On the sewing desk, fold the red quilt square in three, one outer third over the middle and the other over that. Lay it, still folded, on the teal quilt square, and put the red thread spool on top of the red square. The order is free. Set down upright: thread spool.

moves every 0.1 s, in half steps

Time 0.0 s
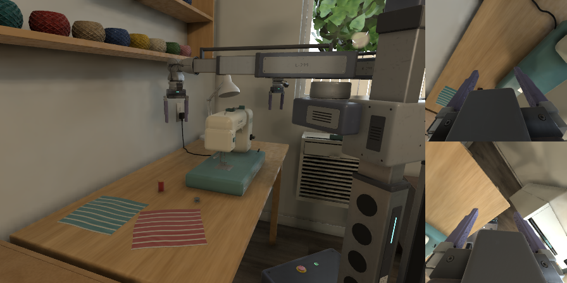C514 R606554687500600500591500541080e616492664 L461554550500600500591500541080e484492539

R502498500 L502498500500500500494
R505498493 L500498490500496500500
R509498484 L498498474500492500476
R518498463 L498498443500482500500
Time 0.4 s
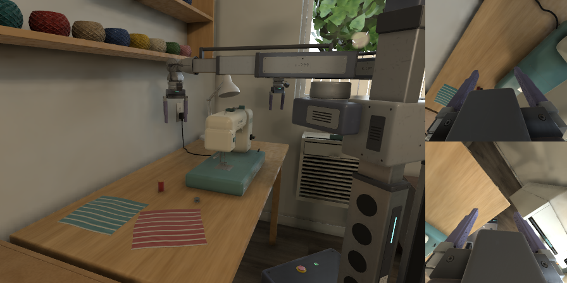C514 R607554685500600500591500541080e617492663 L460554547500600500590500544075e483492537

R528498441 L496498411500470500460
R538498422 L496498382500460500464
R541498411 L498498365500454500463
R543498408 L505498359500452500500
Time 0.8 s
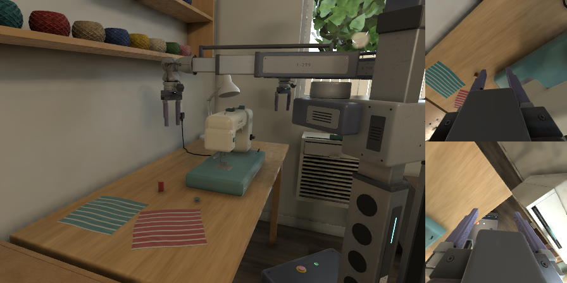C514 R614554670500600500591500541080e623492649 L459554523500600500574500567039e483492520

R545498406 L513498356500450500500
R545498406 L519498358498450500500
R545498406 L526498359498450500500
R543498408 L532498362498448500500
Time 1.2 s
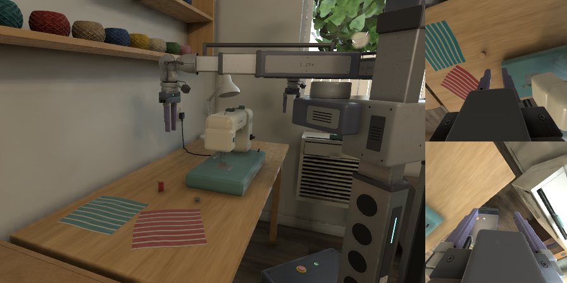C514 R622554651500600500591500541080e631492631 L463554495500600500548500588025e487492496

R543498408 L539498362500448500500
R545498406 L546498367498446500500
R545498408 L553498369498448500500
R545500408 L558498376498448500500
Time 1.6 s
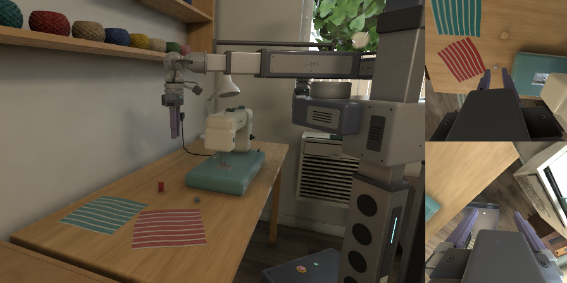C514 R630554633500600500591500541080e640492612 L472554469500600500513500599025e496492474

R543498408 L559498386500450500500
R541500411 L550498411500460500500
R539500419 L536498441498472500500
R533500435 L520498469498486498500
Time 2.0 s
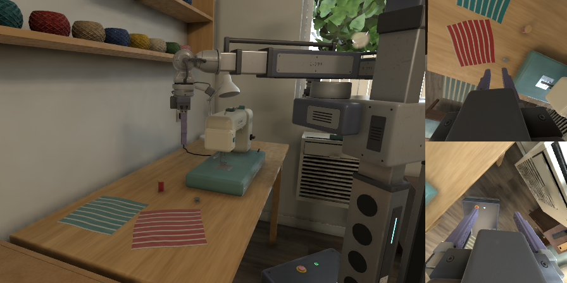C514 R638554615500600500591500541080e647492594 L481554452499600500487499599025e505492459

R521500456 L508498488498494498500
R511500477
L500498502
hold
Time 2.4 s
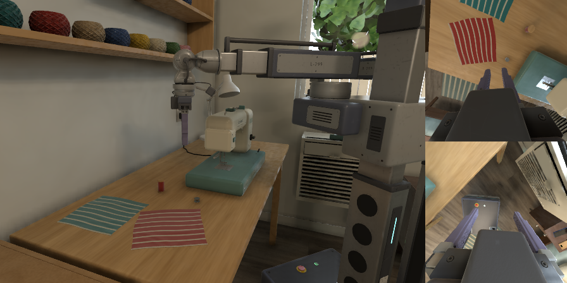C514 R640554611500600500591500541080e650492588 L481554452500600500486500599025e505492458

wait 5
R502500502
R502506502e502506500 L502504502e502506500
R502516502e500516500 L502514502e502516500
R500530502e500530500 L500528502e500530500
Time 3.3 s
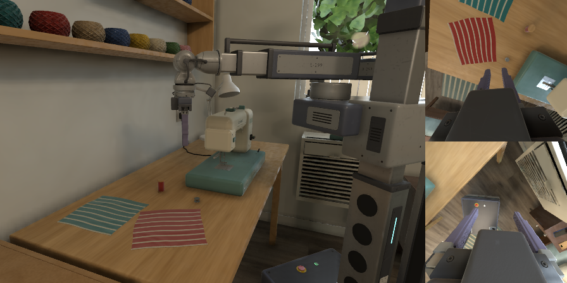C514 R640555611500600500591500541080e650493588 L481556452500600500486500599025e506493458

R500540502e500540500 L500538502e500540500
R500550502e500546500 L500550502e500546500
R500560502e500548500 L500558502e500548500
R500562502e500550500 L500562502e500550500
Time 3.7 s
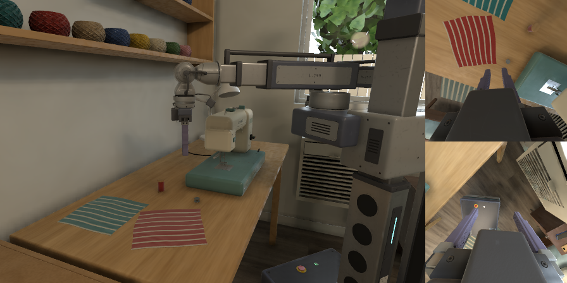C514 R640564611500600500591500541080e650502588 L481564452500600500486500599025e505502458

R500560500e500548500 L500558502e500548500
R502562500e500548500 L502560500e502548500
R502562500e500548500 L502560500e502548498
R500560502e500548500 L500558500e502548500
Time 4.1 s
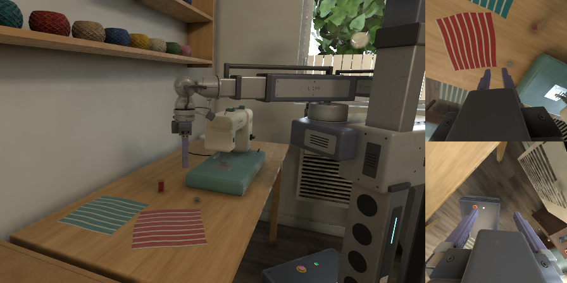C514 R640574611500600500591500541080e650512588 L481574452500600500486500599025e505512458

R500562502e500548500 L500562502e500548500
R500562502e500548500 L500560502e500548500
R502560502e500548500 L502558502e502548500
R500562502e500548500 L500560502e500548500
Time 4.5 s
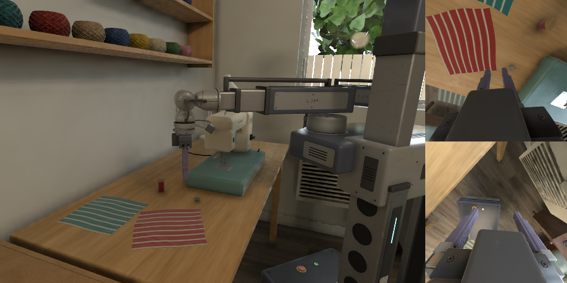C514 R640584611500600500591500541080e650522588 L481584452500600500486500599025e505522458

R500560500e500548500 L500560502e500548500
R500560500e500548500 L500558500e500548500
R502560500e500548500 L500558500e502548498
R500562502e500548500 L502560500e502548498
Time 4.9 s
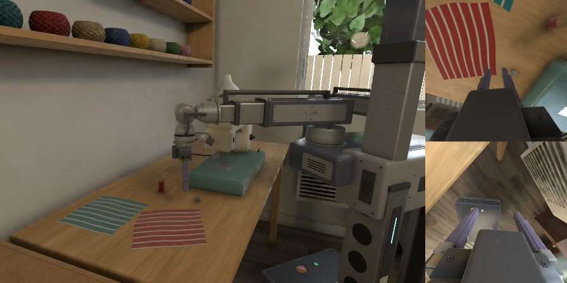C514 R640594611500600500591500541080e650532588 L481594452500600500486500599025e505532458

R500560502e500548500 L500558502e502548500
R500552502e500548500 L500550502e502548500
R502540500e500542500 L500540502e500542500
R500524500e500526500 L502524500e502526500
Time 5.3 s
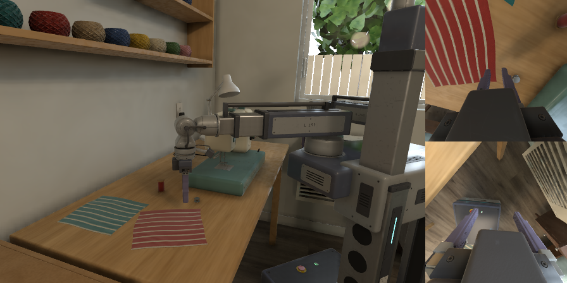C514 R640604611500600500591500541080e650541588 L481604452500600500486500599025e505541458

hold
hold
L500496502
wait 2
L500498498
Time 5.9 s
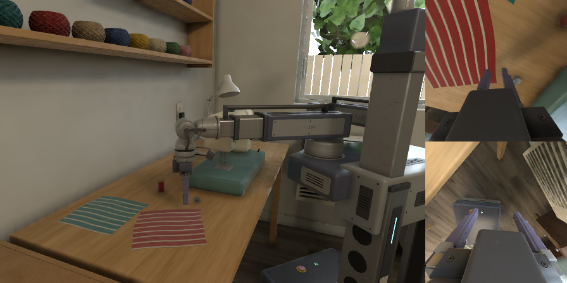C514 R640605611500600500591500541080e650542588 L481605452500600500486500599025e505542458

L497498495
L496498493500498500500
L496498493
hold
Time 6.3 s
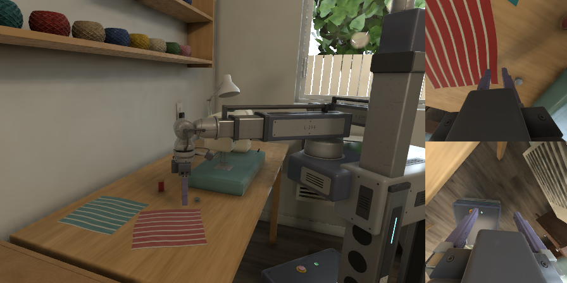C514 R640605611500600500591500541080e650542588 L480605451500600500486500599025e505542457

hold
hold
R502500502
R502508502e500510500 L500508502e502510500
R502524502e500524500 L500522502e502524500
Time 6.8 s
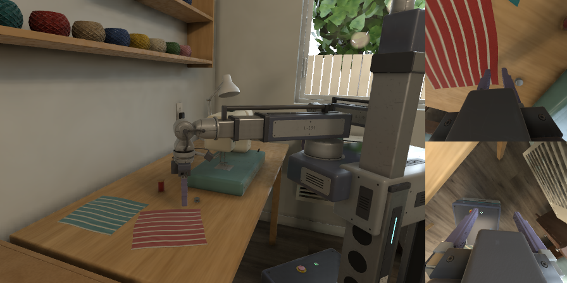C514 R640606611500600500591500541080e650543588 L480606450500600500486500599025e504543457

R500536500e500536500 L500534500e502536500
R500534500e500534500 L502532500e502534500
R500520500e500520500 L502518500e502520500
hold
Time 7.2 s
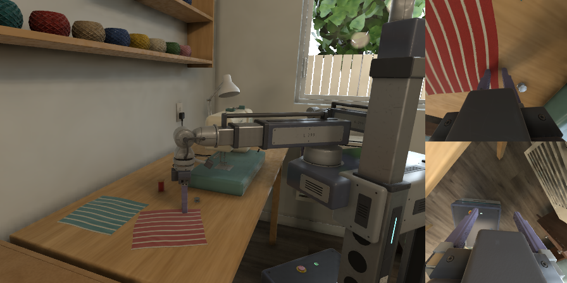C514 R640611611500600500591500541080e650549588 L480611450500600500486500599025e505549457

hold
hold
L502498498500500500492
L501498494500500500485
L502498489
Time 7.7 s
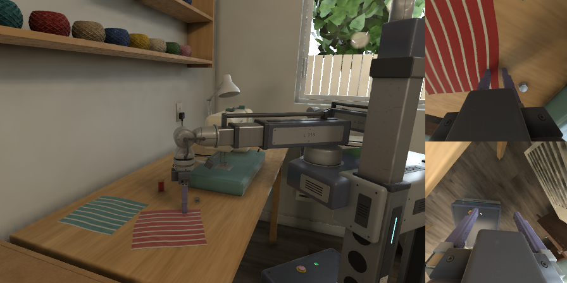C514 R640611611500600500591500541080e650549588 L480611449500600500486500599025e505549456

L502498489500500500476
hold
hold
hold
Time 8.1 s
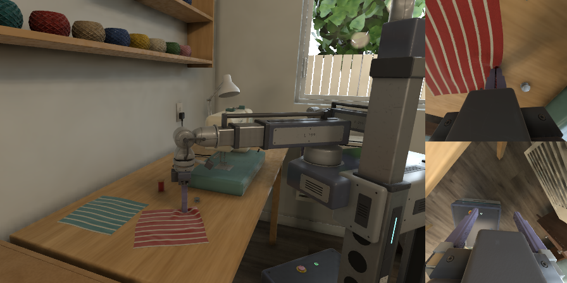C514 R640611611500600500591500541080e650549588 L481611448500600500486500599002e505549455

hold
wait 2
L500498500506500501500
L500498498513502503500
L499496494522504505500
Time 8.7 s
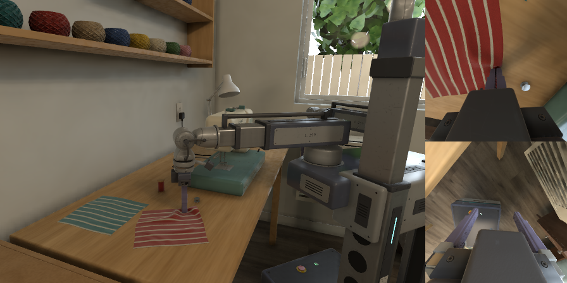C514 R640611611500600500591500541080e650549588 L481611448499600505487494599002e505549453

L498492490530504506500
L497486488538506506500
L499478488541508507500
L496472482539512510500
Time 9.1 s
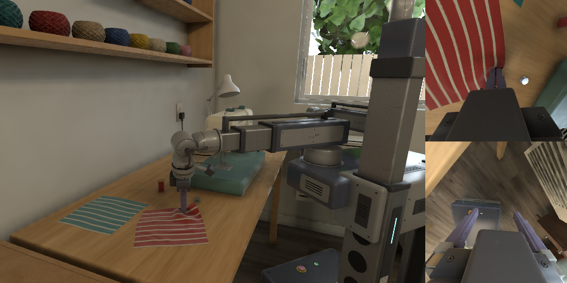C514 R640611611500600500591500541080e650549588 L480609445496595530492470595002e505549439

L494468475538516512500
L492468465532518513500
L492470457526520515500
L493476450518520514500
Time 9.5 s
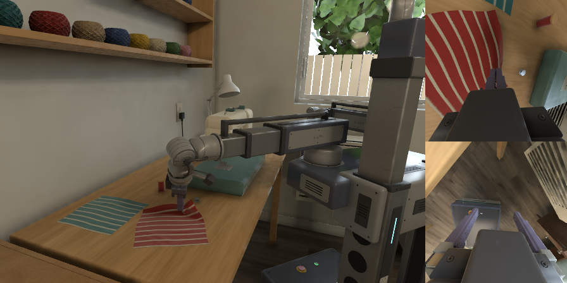C514 R640611611500600500591500541080e650549588 L478603438492586550507451587002e505549422

L496484448511516512500
L507498449500506502500
L516508453490492494500
L526516461484478485500
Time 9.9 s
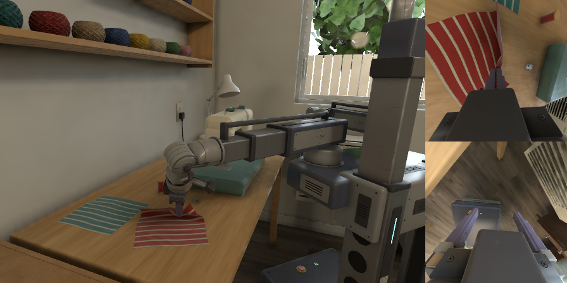C514 R640611611500600500591500541080e650549588 L480603428492587549508451587002e504549412

L529518473483468481500
L524514487486470483500
L517508494491478488500
L508504498494490493500
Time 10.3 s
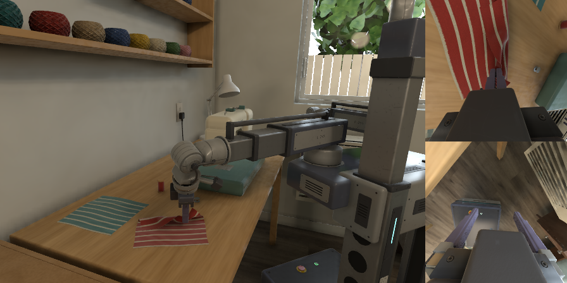C514 R640611611500600500591500541080e650549588 L484606425494591541488459590002e508549414

L504500499
hold
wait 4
L500498502500498500522
hold
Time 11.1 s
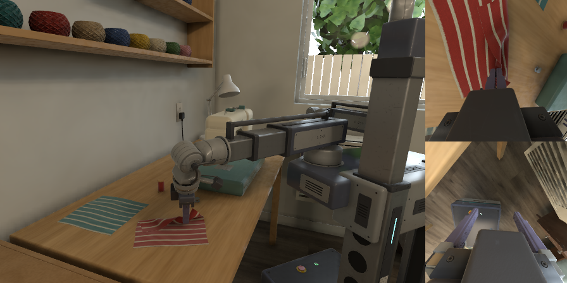C514 R640611611500600500591500541080e650549588 L484606425494591540487459590002e508549414

hold
hold
hold
hold
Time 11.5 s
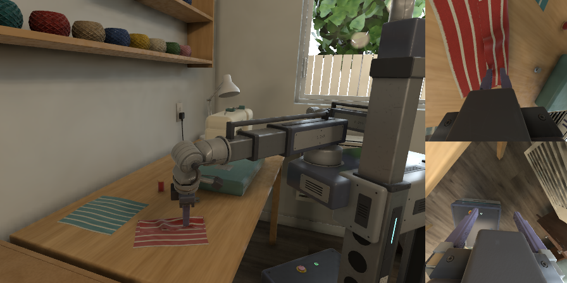C514 R640611611500600500591500541080e650549588 L484606425494591540487459590021e508549414

hold
hold
L500498500
L494500493497500503500
L486502483493502506500
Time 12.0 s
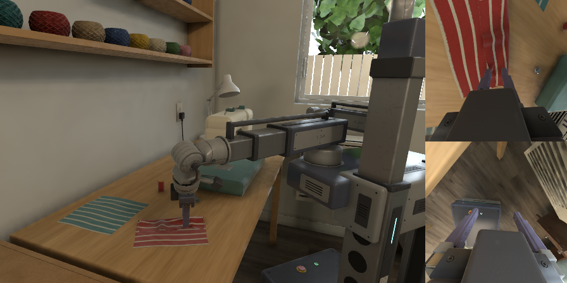C514 R640611611500600500591500541080e650549588 L484606424493592540487460591024e508549414

L471504463488502511500
L458508448483500516500
L452510441475500516500
L452512443469498515500
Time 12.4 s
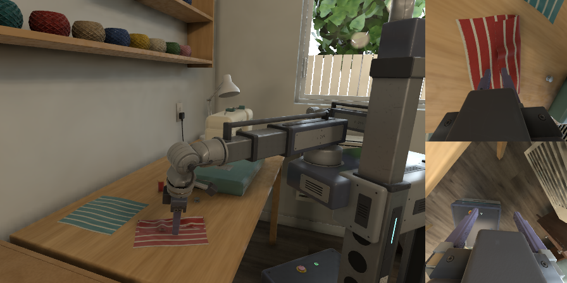C514 R640611611500600500591500541080e650549588 L476608415485594530491469595024e506549412

L455510447462498513500
L460506451461496509500
L467504460466496502500
L475504469474496494500
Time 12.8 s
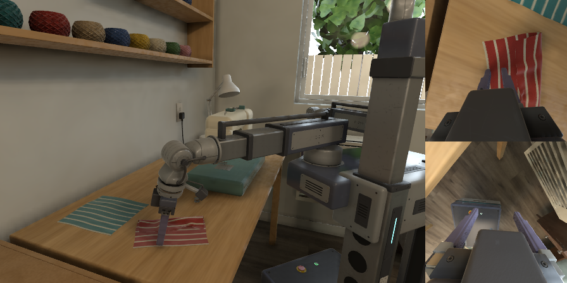C514 R640611611500600500591500541080e650549588 L468610405479598506490492599024e502549416

L485506481485500481500
L494506491495500470500
L500504498500500471500
L500500502501500479500
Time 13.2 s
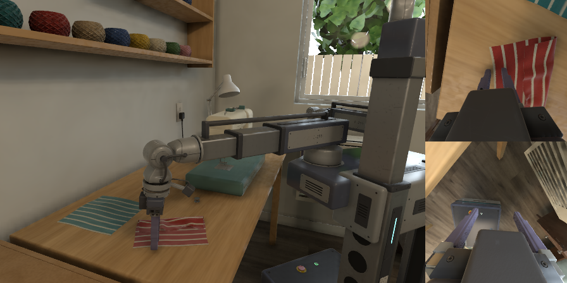C514 R640611611500600500591500541080e650549588 L466611402495600499489500599024e490549416

R500500502 L500498502502500489500
L500498502
hold
hold
L501498506500500500493
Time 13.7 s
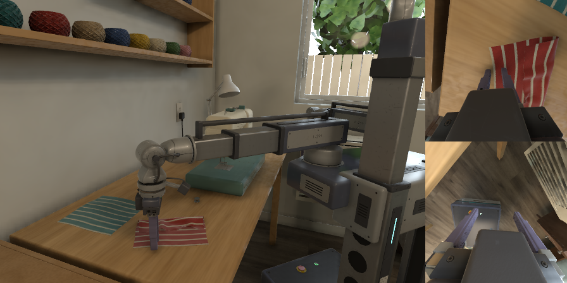C514 R640611611500600500591500541080e650549588 L466612402500600500489500599024e487549415

L500498510500500500486
L499498515
L499498515500500502477
L500498510
